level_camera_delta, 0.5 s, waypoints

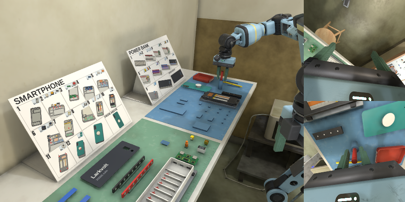R 398 523 1289, 0 100 0, -86 0 51, 30. L 317 377 416, 0 100 0, 8 0 -100, 110. Base. Camera 1418, 0 46 89, 100 0 0

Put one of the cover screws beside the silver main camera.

R486500474 L500500500 B500500500
